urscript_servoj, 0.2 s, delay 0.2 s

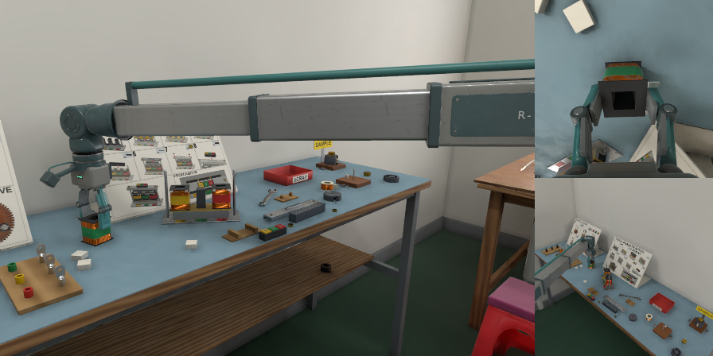R joints -29 86 269 272 0 -86 100, 928 478 50, 0 0 -100, 95 32 0, 50. Torso joints 655. Base. Camera 43 772 384, 70 -66 -26, -68 -73 1
servoj([-0.4998, 1.5032, 0.269, 0.272, -0.0053, -1.5031, 1.7495])
rq_move(123)
set_torso([0.655])
set_base([0.000, 0.000, 0.0000])

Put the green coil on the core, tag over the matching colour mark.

servoj([-0.4999, 1.5173, 0.269, 0.272, -0.0051, -1.5173, 1.7496])
rq_move(158)
